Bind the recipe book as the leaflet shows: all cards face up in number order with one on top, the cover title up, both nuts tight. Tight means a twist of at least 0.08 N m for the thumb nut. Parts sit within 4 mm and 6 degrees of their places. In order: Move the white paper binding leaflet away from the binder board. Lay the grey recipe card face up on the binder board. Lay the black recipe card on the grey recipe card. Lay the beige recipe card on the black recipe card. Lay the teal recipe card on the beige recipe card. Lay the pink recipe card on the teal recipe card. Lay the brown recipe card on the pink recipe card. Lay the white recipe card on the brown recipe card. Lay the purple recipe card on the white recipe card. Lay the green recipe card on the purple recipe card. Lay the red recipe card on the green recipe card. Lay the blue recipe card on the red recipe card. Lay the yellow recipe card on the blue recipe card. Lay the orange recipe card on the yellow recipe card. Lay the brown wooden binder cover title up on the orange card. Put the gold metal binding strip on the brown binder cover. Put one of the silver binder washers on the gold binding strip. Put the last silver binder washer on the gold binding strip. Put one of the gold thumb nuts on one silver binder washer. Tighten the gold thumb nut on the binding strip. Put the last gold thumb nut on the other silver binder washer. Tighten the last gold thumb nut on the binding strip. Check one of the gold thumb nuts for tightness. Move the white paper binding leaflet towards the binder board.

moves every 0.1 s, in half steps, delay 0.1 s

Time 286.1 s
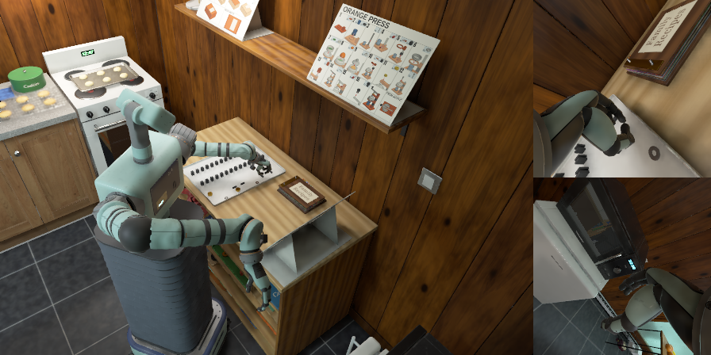C540 R504745409477595482560499420055t513506605i518573605m504574606e431683412 L507834647499600500411499454000t515471590i516455591m506464560e412782630

Lt500496500
Lt500496500
L496500498t500503500i499494500
L489504496500496500500t500509500i498488500
L483508491500492500500t500514500i498484499
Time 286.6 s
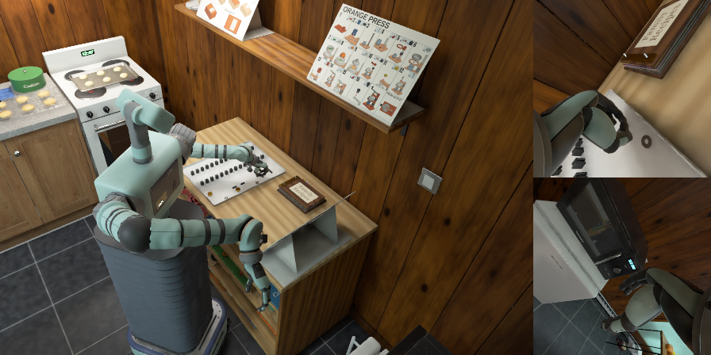C540 R503745409477595482560499420055t513506605i518573605m504574606e431683412 L505835646500600500411500454000t514467591i516457592m506464562e411782630

L475514487502490499500i499488500
L471520485502488499500
L478522487500492500500
L487522492500496500500
L495518496
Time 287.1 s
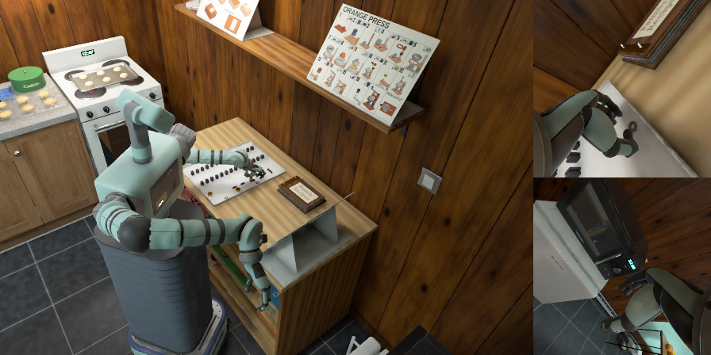C540 R503745409477596482560499420055t513506605i518573605m504574606e431683412 L499840643500600500415500447016t514480591i514440592m505464562e406786624

L499512498
hold
L497498500
hold
hold
hold
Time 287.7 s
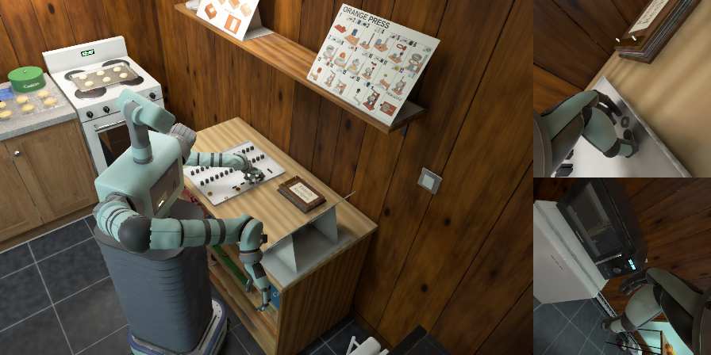C540 R504745409477595482560499420055t513506605i518573605m504574606e431683412 L499844643500600500416500446016t514481591i514440592m505464562e406787622

L498498501
L502498503
L504498505
L501500502
Lt500496500i500504500
Lt500495500
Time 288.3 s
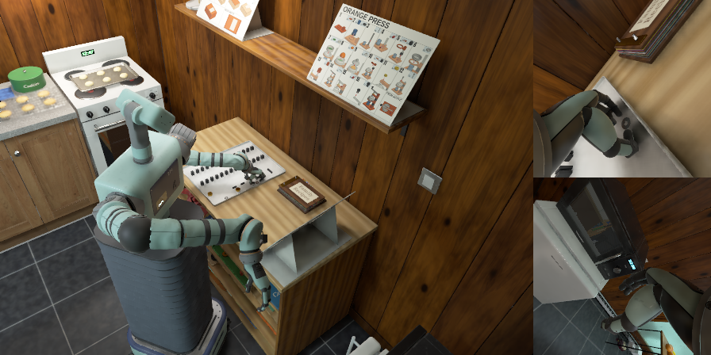C540 R503745409477596482560499420055t513506605i518573605m504574606e431683412 L500844644500600501416500446016t514481591i514441591m505464562e407787623

Li500505500
Li500504501
L498500501i500504501
Lt500498500i500504501
L497500500t500498500i500505500
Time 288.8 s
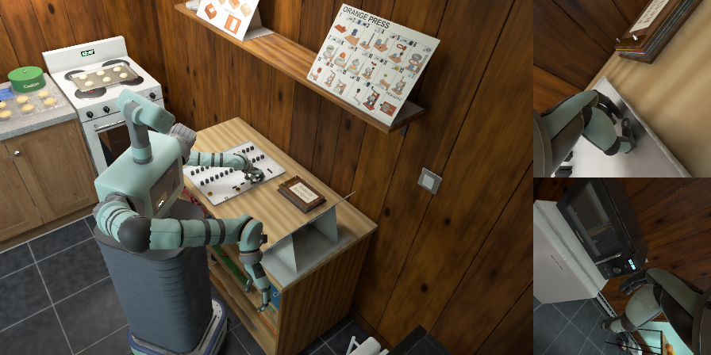C540 R503745408477596482560499420055t513506605i518573605m504574606e431683412 L500844643500600500416500446008t514476591i515447591m505464562e407787623

Lt501497500i501505500
Lt501500500i500501500
Lt500499499i500502499
Lt500497498i500503498m500500497
hold
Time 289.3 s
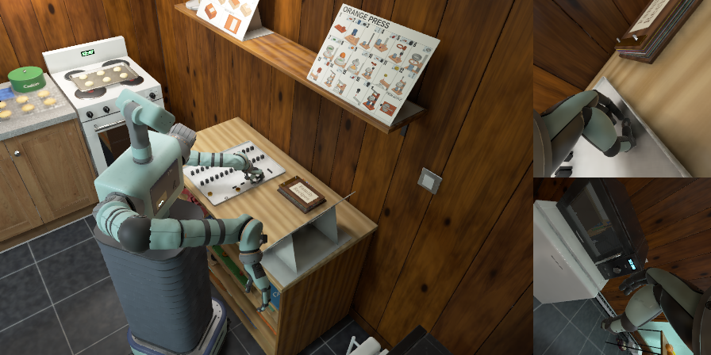C540 R503745408477596482560499420055t513506605i518573605m504574606e431683412 L500844643500600500416500446006t515475591i515449591m505464562e407787623

L497494500i501504499
L497488500m500500497
L500482500t500498499i500503499
L499478498
L497478500m500499499
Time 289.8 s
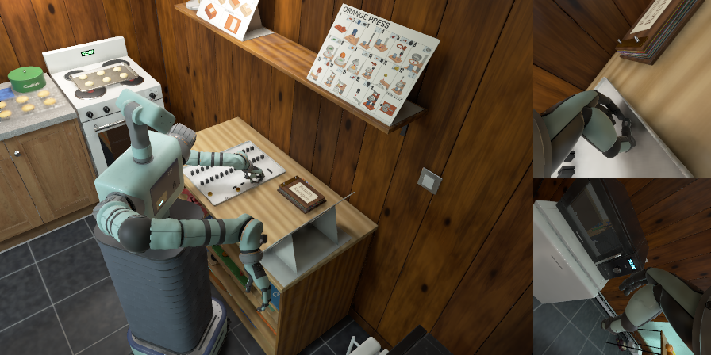C540 R504745409477595482560499420055t513506605i518573605m504574606e431683412 L500842644500600500416500446006t514475590i515449592m506464558e407787623

L497478500
L497478500
L498482501
L498488501
hold
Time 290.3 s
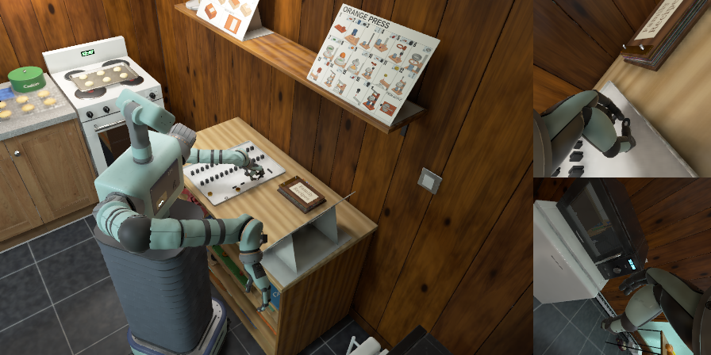C540 R503745409477595482560499420055t513506605i518573605m504574606e431683412 L500838643500600500416500446006t514475590i515449592m506463557e406786624

hold
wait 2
L503494500
L508490501
L514484505
L520480507
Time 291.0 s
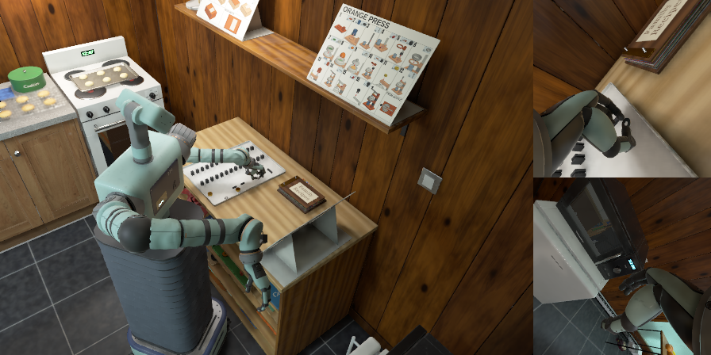C540 R503745409477595482560499420055t513506605i518573605m504574606e431683412 L501836644500600500416500446006t514475590i515449592m506463557e407786625

L529474508
L533470510
L540466513
L544464512500504500500
L546468510500508500500
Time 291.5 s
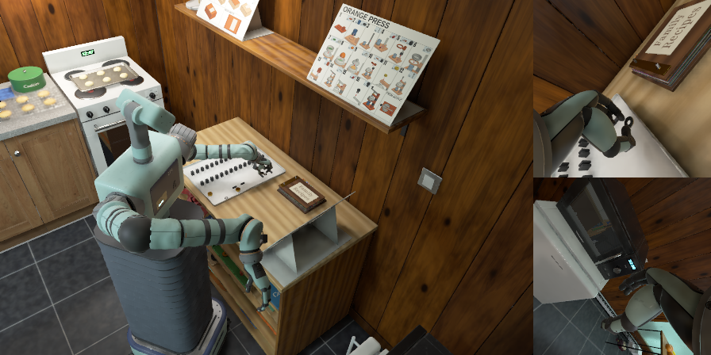C540 R504745409477595482560499420055t513506605i518573605m504574606e431683412 L511829647500600500415500447004t514474590i515451591m506463557e416784628

L546470510500510500500t500499500i500501500
L496498498500500500500t500499501i500501501m500501506
Lt500496501i500503501
Lt500496501i500504501
L497494500t500495500i500504500
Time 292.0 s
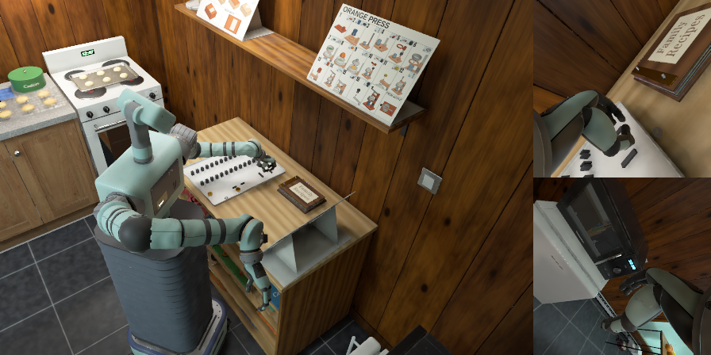C540 R504745409477595481560499420055t513506605i518573605m504574606e431683412 L515827648499600500414499449000t514471590i516453592m506464562e421783630

Lt500496500i500504500
Lt501500500i500499500
L499502496500496500500t500507500i499490500
L497508490500492500500t499513500i498485500
L497518482500486497500i498486500
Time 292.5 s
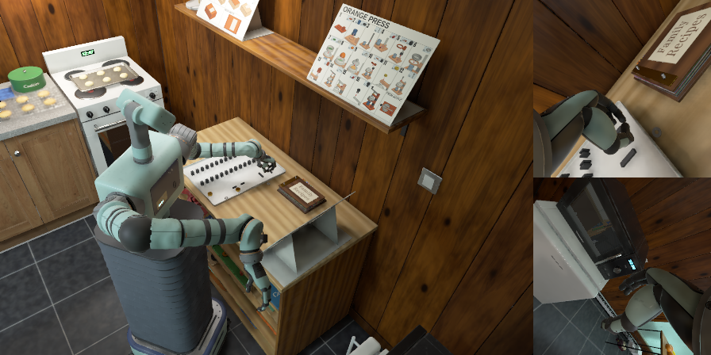C540 R504745409477595481560499420055t513506605i518573605m504574606e431683412 L515828647499600500415499447001t515471590i515451592m506464563e421783630

L497528477500480497500
L499534478500482500500
L499534486500488500500
L498526491502492499500
L498518497
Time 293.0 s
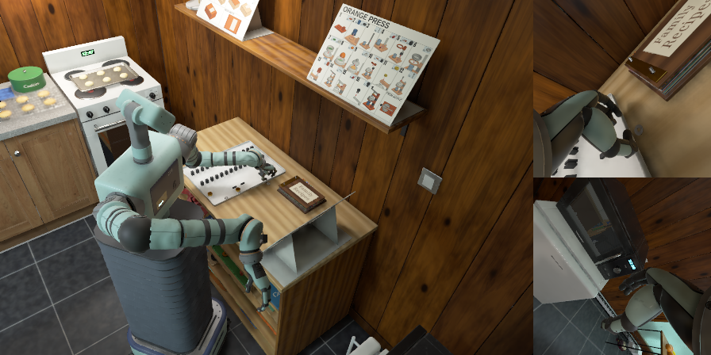C540 R504745409477595482560499420055t513506605i518573605m504574606e431683412 L515837643500600500424500436016t513480591i514440592m506464563e422790622

L497508500500500500500
hold
hold
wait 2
L497502500
L498510501500502500500
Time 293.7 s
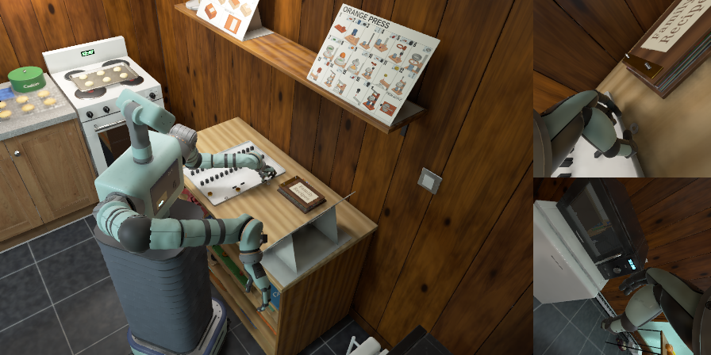C540 R504745409477595482560499420055t513506605i518573605m504574606e431683412 L515839642500600500424500435016t513480591i514440592m506464563e423791621

L497516502
L496518501
L497516500
L499510498
hold
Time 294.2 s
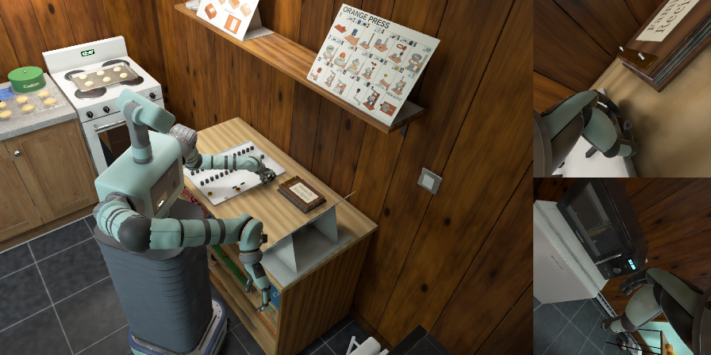C540 R503745409477595482560499420055t513506605i518573605m504574606e431683412 L515844643500600500423500436016t513480591i514440592m506464563e423791620

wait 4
L497498500
L498500501
hold
L497500500
Lt501495500i501505500
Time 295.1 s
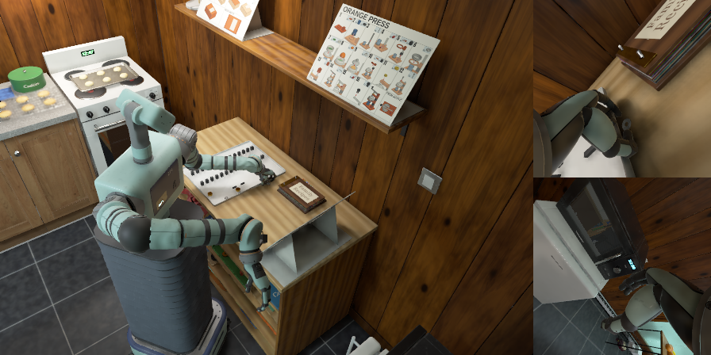C540 R503745408477596482560499420055t513506605i518573605m504574606e431683412 L515845643500600500423500436016t513480591i514440592m506464562e423791620

hold
Li501505500
Li501505500
Li500505500
Lt500499500i500505500
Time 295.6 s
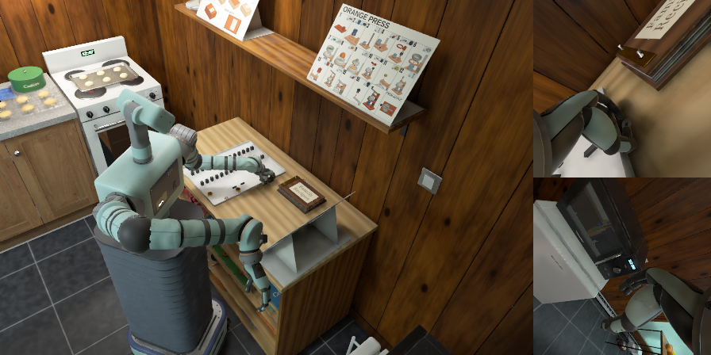C540 R503745408477596482560499420055t513506605i518573605m504574606e431683412 L515845643500600500423501436008t514476591i515446592m506464563e423791620

Lt500498500i500505500
Lt500497500i501505500
Lt500497500i501505500
Lt500497500i501506500
Lt500496500i500505499
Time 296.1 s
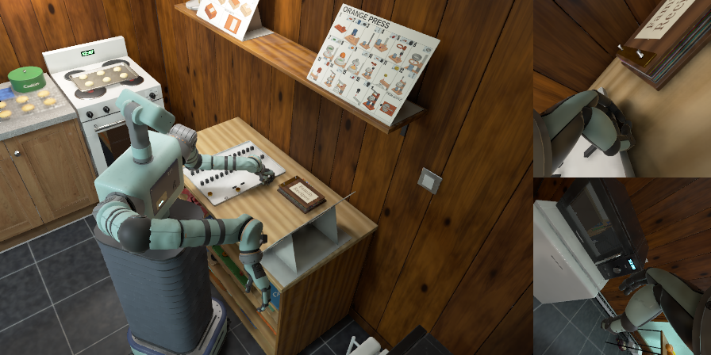C540 R503745408477596482560499420055t513506605i518573605m504574606e431683412 L515845643500600500423501436001t514473591i516454592m506464563e423791620

Lt500496500
Lt500496500i500502499
Lt500496500
Lt500496500
Lt500495500
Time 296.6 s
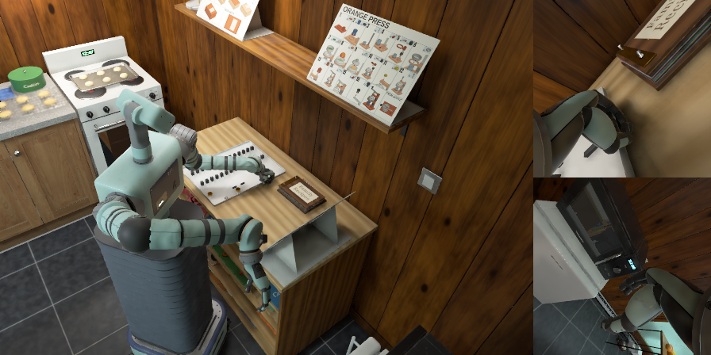C540 R503745408477596482560499420055t513506605i518573605m504574606e431683412 L515845643500600500423501436000t514468591i516457592m506464563e423791620

Lt500499499i500502499
Lt501498498i501504498m500500498
Lt501498498m500500497
hold
Lm500500497
Lm500500497
hold
L499500498m500500497
L499498498t500498499i500502499
L498496494m500500499
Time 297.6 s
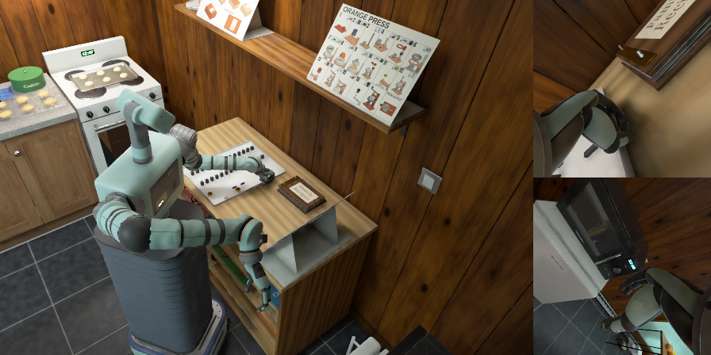C540 R503745409477596482560499420055t513506605i518573605m504574606e431683412 L515845643500600500423500436000t515467590i517458591m506463558e423791620

L494496489
L493498490m500500501
hold
L496496498m500500501
Li500501499
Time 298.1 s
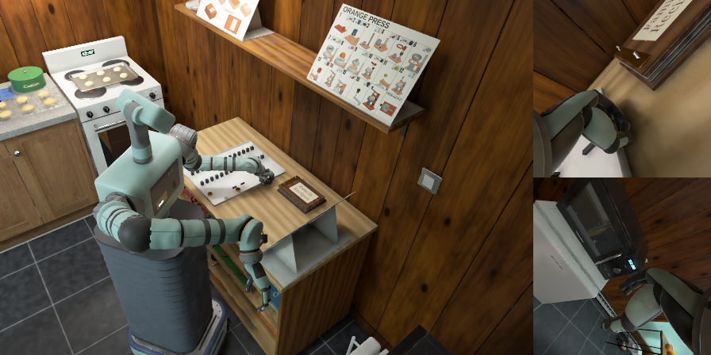C540 R503745409477595482560499420055t513506605i518573605m504574606e431683412 L514845641500600500423500436000t514467590i516458591m506463557e422792619

Lt500498499m500500501
L500498500
hold
L497500500
hold
L497502500
hold
L499500498
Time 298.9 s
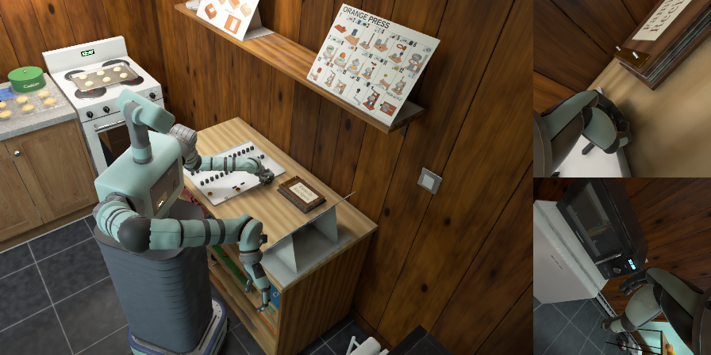C540 R503745408477596482560499420055t513506605i518573605m504574606e431683412 L514845641500600500423500436000t514467590i516458591m506463558e422792619

L502500496
L504500492
L507500490t501499500
L506500488
L506500488
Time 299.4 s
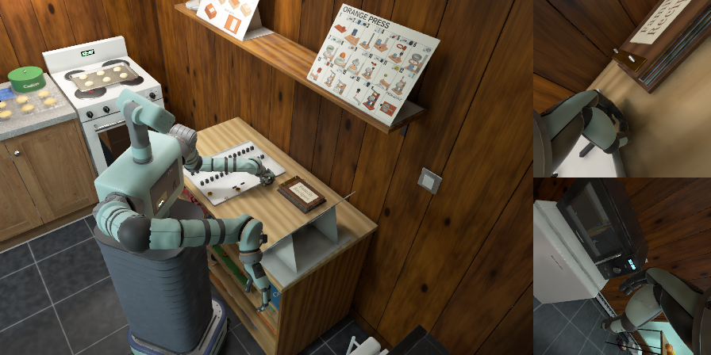C540 R503745409477596482560499420055t513506605i518573605m504574606e431683412 L515845640500600500423500436000t514466590i516457591m506463558e423793619

L508500487
L509500488
L506500491
hold
hold
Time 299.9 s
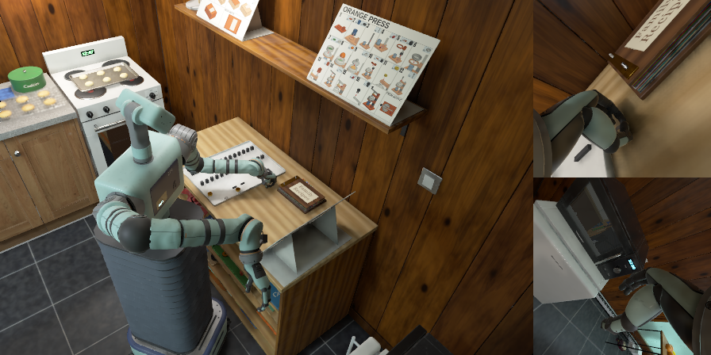C540 R503745409477595482560499420055t513506605i518573605m504574606e431683412 L517845637500600500423500436000t514467590i516458591m506463558e425794617

hold
L497494500t501497499i501503499
L497488500m500500499
L498482501t500501500i500498500m500500501
L497478502t500509501i499489500m500500503
L495480504t499514500i498484500m500500504
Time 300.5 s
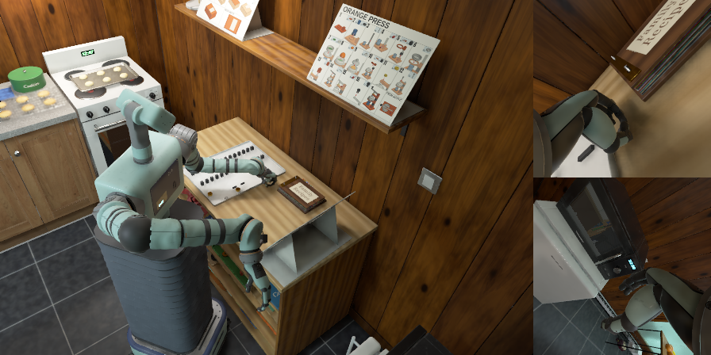C540 R504745409477595482560499420055t513506605i518573605m504574606e431683412 L517843637500600500423500436000t515467590i517458591m506463558e425794617

L495486504i497485500
Li498491500
hold
L499496498
hold
hold
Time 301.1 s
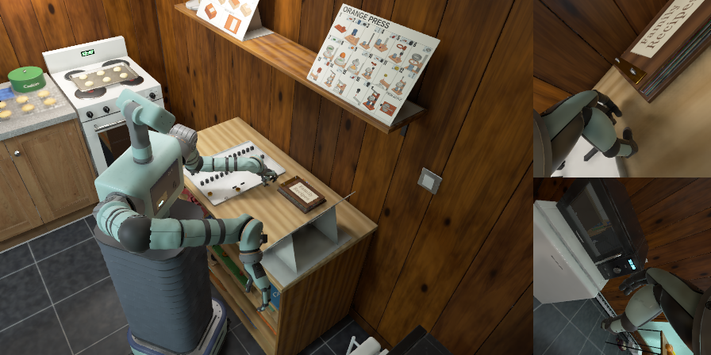C540 R504745409477595482560499420055t513506605i518573605m504574606e431683412 L517841638500600500423500436016t514480590i514440591m506463562e424793618

hold
L494500502500502500500
L491502504500504500500
L488504507500504500500
L486506508500504500500
L488506507500504500500
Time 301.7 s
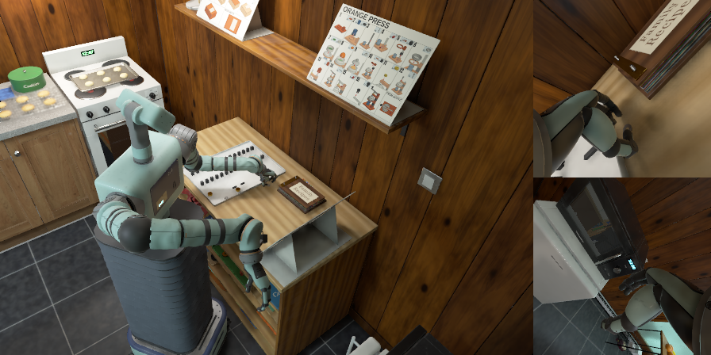C540 R504745409477595482560499420055t513506605i518573605m504574606e431683412 L515842638500600500422500437016t514481590i514440591m506463562e423792619

L489504506501504502500
hold
hold
hold
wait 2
L502500499499500498500
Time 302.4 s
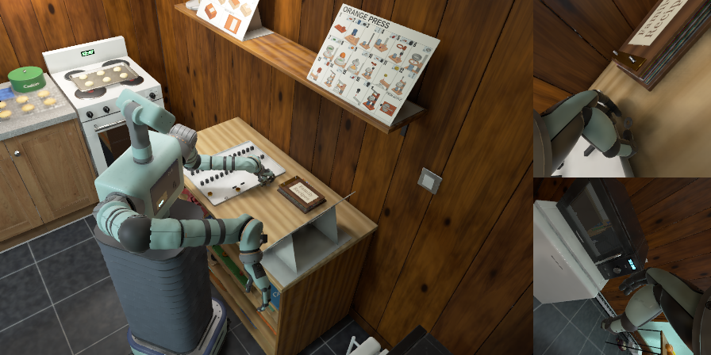C540 R504745409477595482560499420055t513506605i518573605m504574606e431683412 L514843640499600500420500439016t514481590i514440591m506463562e421792620

L504502499
L503502500500500497500
hold
L497500500
L497498500
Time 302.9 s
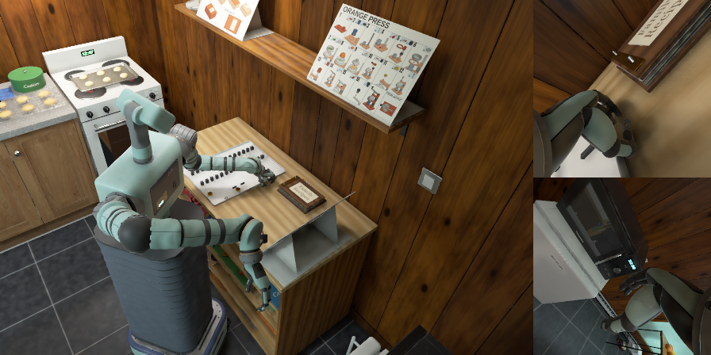C540 R504745409477595482560499420055t513506605i518573605m504574606e431683412 L515844640501600500420501439016t514481590i514440591m506463562e422792620

hold
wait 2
L498498501
L497500500
L499500498
L499500498
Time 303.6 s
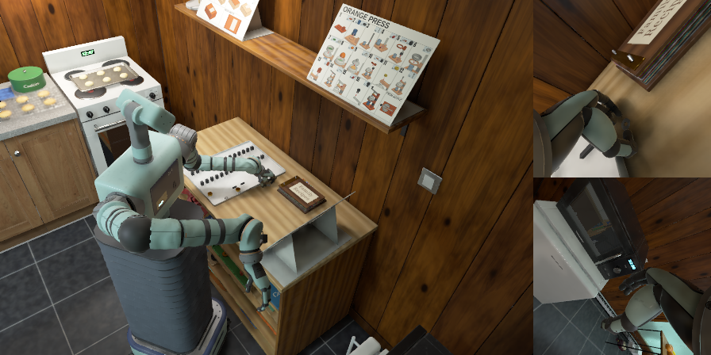C540 R504745409477595482560499420055t513506605i518573605m504574606e431683412 L515845640501600500420501439016t514481590i514440591m506463562e422792620

L497500500
L497500500
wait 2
L497500500502498499500i500500501
L497500500505498494500t501501500
L497500500505500494500t501496501i500504501
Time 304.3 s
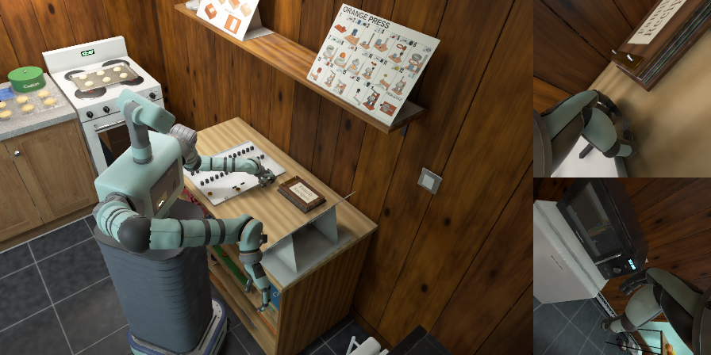C540 R503745409477596482560499420055t513506605i518573605m504574606e431683412 L515845640502600501421502439016t514481590i514441591m506463562e422792619

Li501505500
L497502500t501496501
Li501505500
Lt500498500i500505500
L501500502t500498500i500505500
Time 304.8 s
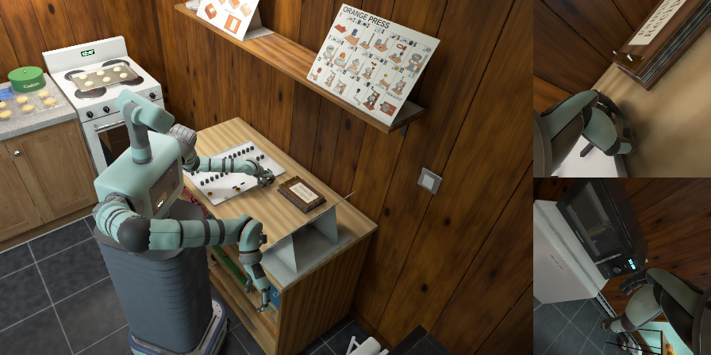C540 R503745408477596482560499420055t513506605i518573605m504574606e431683412 L514845640504600503421505439010t514477590i515446592m506463562e421793618

Lt500497500i500505500
Lt500496500i500505500
Lt500499500i500501500
Li500502498
Lt500498499m500500497
Lt501497499i501504498
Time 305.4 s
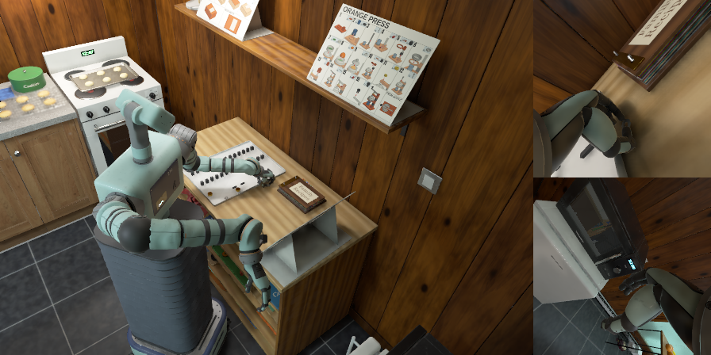C540 R503745408477596482560499420055t513506605i518573605m504574606e431683412 L515845640504600503421505439006t514476590i515450592m506463562e421793618

hold
Lm500500497
L499496498
L499492498
L498486501
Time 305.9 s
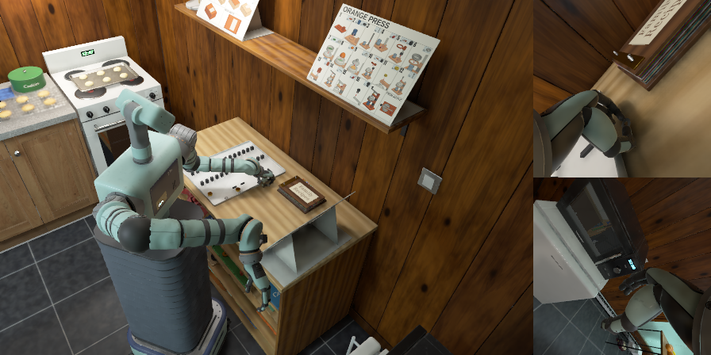C540 R503745408477596482560499420055t513506605i518573605m504574606e431683412 L514845640504600503421505439006t515475590i515450592m506463558e421793618

L498482501
L497480500
L497478500t499497499m500500499
L499478498
L499484498
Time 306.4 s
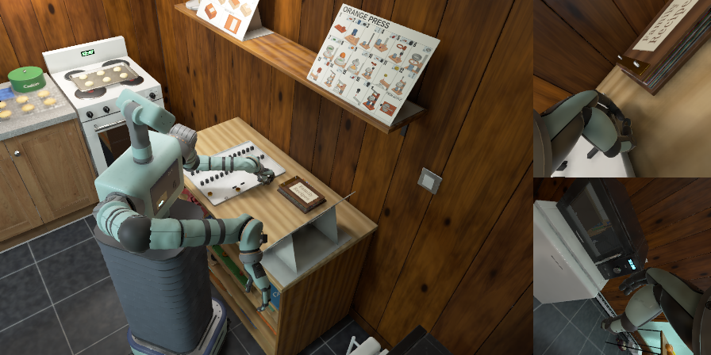C540 R503745409477595482560499420055t513506605i518573605m504574606e431683412 L514841640504600503421505439006t515475591i515450592m506463557e420792619

hold
L497496500
hold
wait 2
L500494500
L503492500
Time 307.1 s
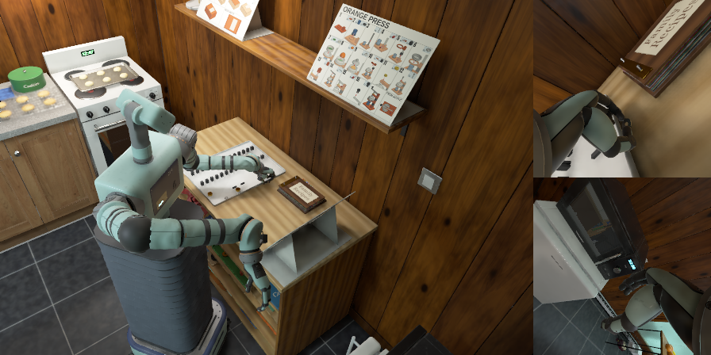C540 R503745409477595482560499420055t513506605i518573605m504574606e431683412 L514839640504600503421505439006t515475591i515450592m506463556e420792619

L506490501
L507488500
L510486500
L513484500
L513484500
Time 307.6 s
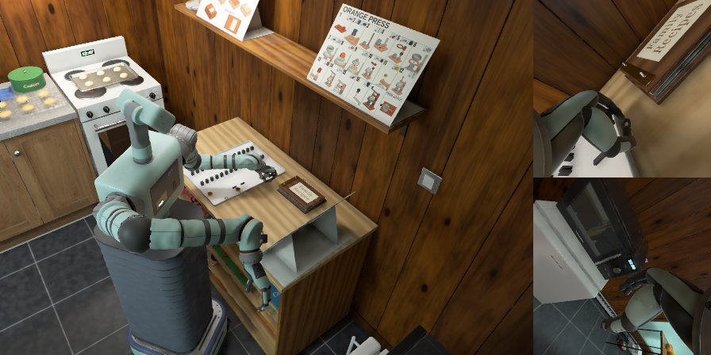C540 R503745409477595482560499420055t513506605i518573605m504574606e431683412 L517837640504600503421505439006t515475591i515450592m506463556e422792620

L513482500
L514482499
L514482499
L513482500
L513482500
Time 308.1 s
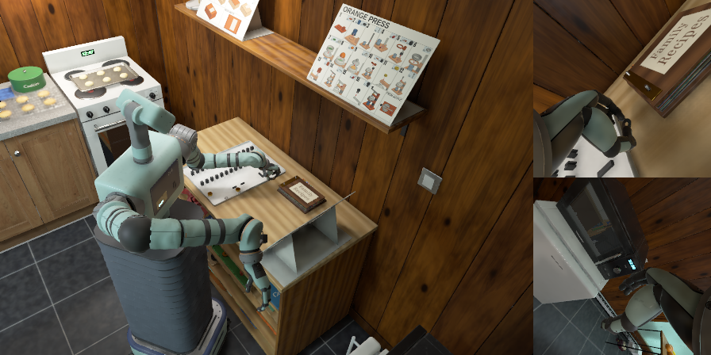C540 R504745409477595482560499420055t513506605i518573605m504574606e431683412 L521833640504600503421505439006t515475591i515450592m506463556e426791620

L514482499
L512484499
L510486500
L509486498
L504490499t499497498i500503499
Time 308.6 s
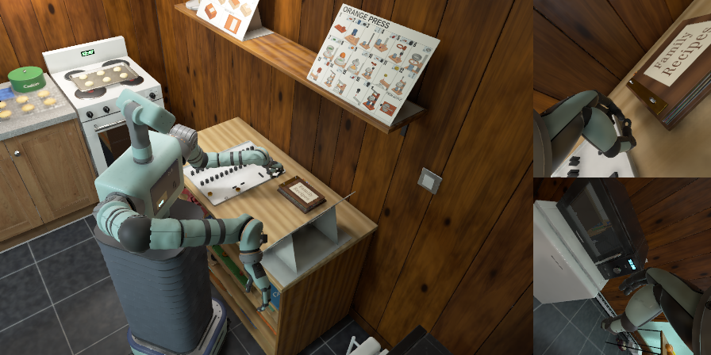C540 R504745409477595482560499420055t513506605i518573605m504574606e431683412 L525829640504600503421505439006t515475591i515450592m506463556e430791621

L503492500t499498498
Lm500500501
hold
hold
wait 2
L502496499
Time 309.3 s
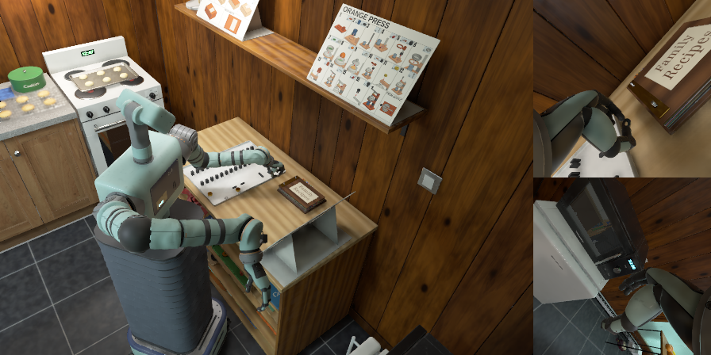C540 R504745409477595482560499420055t513506605i518573605m504574606e431683412 L526829640504600503421505439006t514475590i515450592m506463557e431791621

L506496501
L511494502
L516494501
L518494501
L524494502
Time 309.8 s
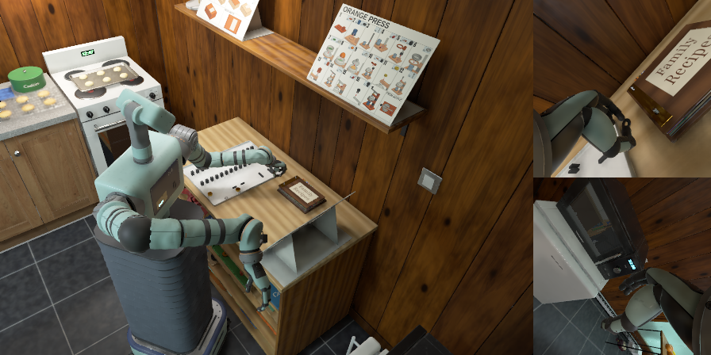C540 R504745409477595482560499420055t513506605i518573605m504574606e431683412 L529828641504600503421505439006t514475590i515450592m506463557e434790621

L524494502
L524492502t501499500i501502499
L524492502i500502500
L490498497t500496502i500504501m499500506
Lt500495501
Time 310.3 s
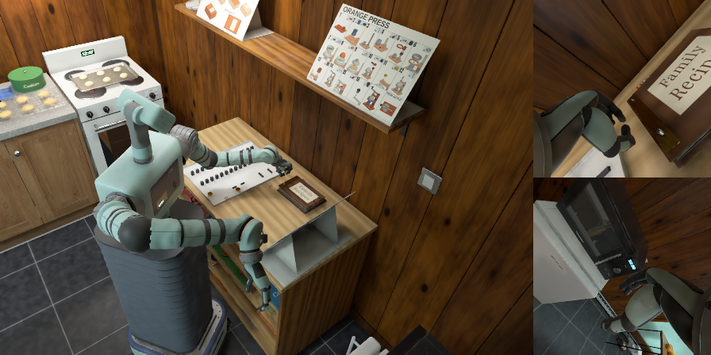C540 R504745409477595482560499420055t513506605i518573605m504574606e430683412 L536827641504600503421505439002t515473589i516454591m506463557e442789621

Li501503500
Lt500495500
Lt500496500
Lt500496500i500501500
L497496500t500498500i499500500
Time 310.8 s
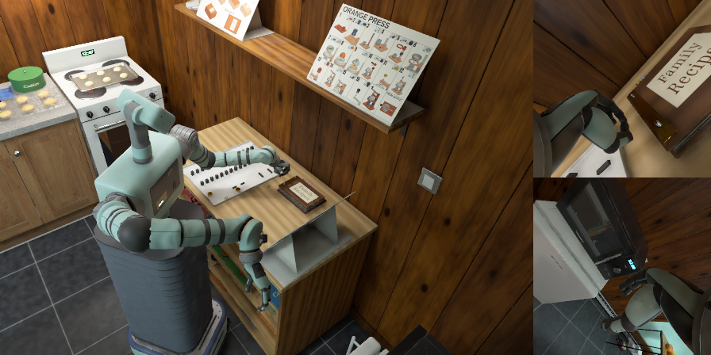C540 R503745409477595482560499420055t513506605i518573605m504574606e431683412 L534828641504600503421505439000t514467591i517457592m505463563e439790621

L486498498t501498498i500503498m500500499
L475502497m500500497
L462508493
L452510489t500499499i500502499m500500497
L444512490
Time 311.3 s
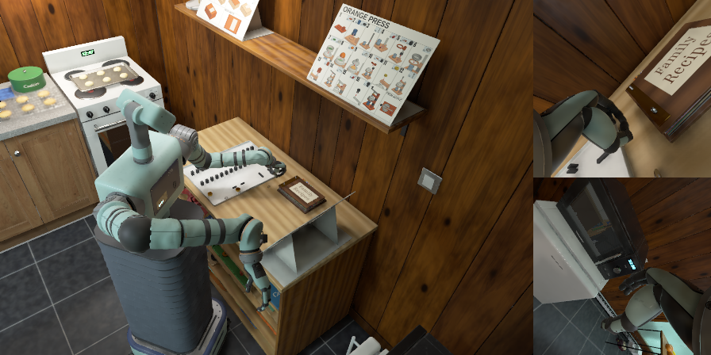C540 R503745409477595482560499420055t513506605i518573605m504574606e430683412 L528830640504600503421505439000t515467590i516458591m505463560e434791620

L444514490
L447514490
L456518491
L471522495
L485524497
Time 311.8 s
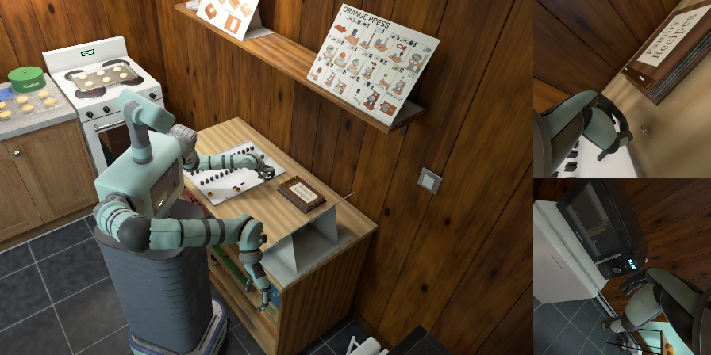C540 R503745409477596482560499420055t513506605i518573605m504574606e431683412 L514835638504600503421505439000t515467590i516458591m505463559e420792619

L493518498
L494510499
L497504500
hold
hold
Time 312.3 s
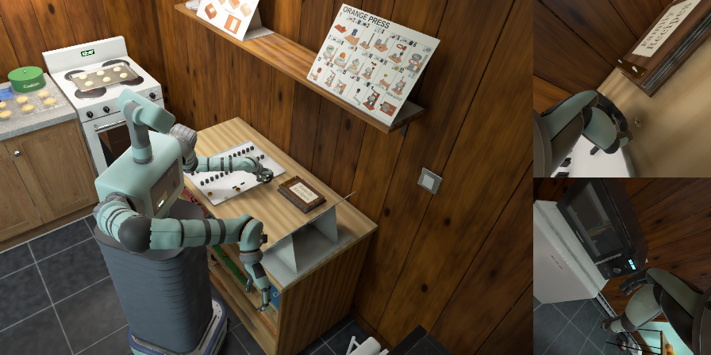C540 R504745409477595482560499420055t513506605i518573605m504574606e431683412 L513839637504600503421505439000t515467590i516458591m505463559e418793617

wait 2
L499502498t500498499i500502499
L499510496t500497499i500503499m500500499
L500512493i501503499m500500498
L501510492
L504504489m500500498
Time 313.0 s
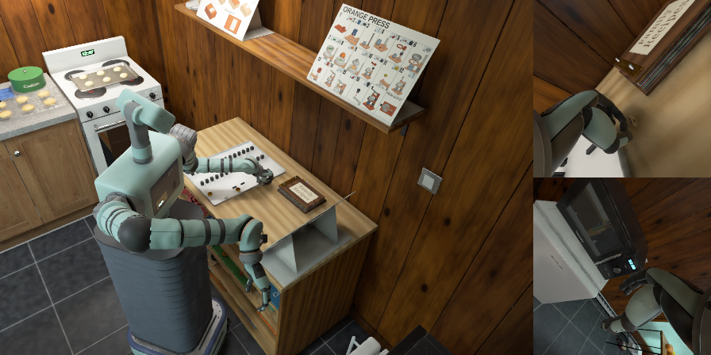C540 R504745409477595482560499420055t513506605i518573605m504574606e431683412 L513841637504600503421505439000t514467590i516458591m505463558e419794616

L506496488
L506486488t500501500i499498500m500500501
L507480490t500508501i498490500m500500504
L506482491t500514500i498483500m500500505
L504486492t500513500i498485500m500500502
